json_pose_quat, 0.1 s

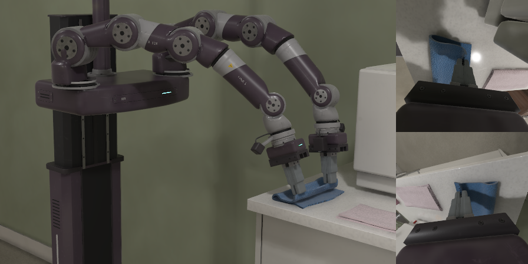R 621 83 952, 37 5 -93, -93 5 -37, 3. L 631 219 953, 18 -8 -98, 98 -4 18, 3. Camera 1507 -1272 1434, -66 72 -21, 74 68 1
{"right": {"position": [0.621, 0.083, 0.952], "rotation": [0.154, -0.679, 0.709, -0.114], "gripper": 0.003}, "left": {"position": [0.631, 0.219, 0.953], "rotation": [0.091, 0.721, 0.686, 0.036], "gripper": 0.003}}

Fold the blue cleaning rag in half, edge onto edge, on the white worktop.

{"right": {"position": [0.625, 0.083, 0.950], "gripper": 0.006}, "left": {"position": [0.633, 0.219, 0.951], "gripper": 0.006}}
